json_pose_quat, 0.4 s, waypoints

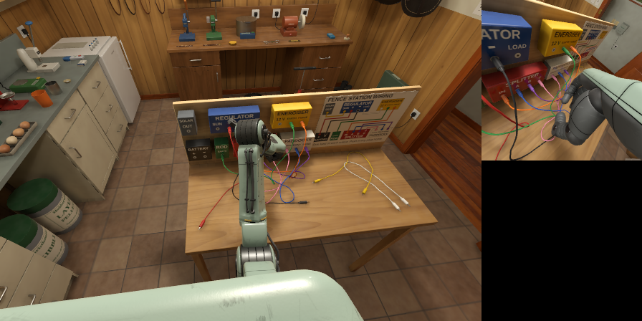R 187 616 245, -13 15 -98, 89 46 -5, 11, tips 22 35 129, 23 77 131, 8 53 90, -13 48 79. Base. Head 83 48. Camera 39 79 847, 8 66 -74, 99 -12 0
{"arm": {"position": [0.187, 0.616, 0.245], "rotation": [0.094, -0.519, -0.849, -0.029], "gripper": 0.011, "thumb": [0.022, 0.035, 0.129], "index": [0.023, 0.077, 0.131], "middle": [0.008, 0.053, 0.090], "ring": [-0.013, 0.048, 0.079]}, "base": [0.000, 0.000, 0.000], "head": [1.452, 0.839]}

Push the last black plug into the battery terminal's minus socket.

{"arm": {"position": [0.261, 0.567, 0.193], "rotation": [-0.032, -0.356, -0.934, -0.018], "index": [0.023, 0.078, 0.131], "ring": [-0.013, 0.049, 0.079]}}
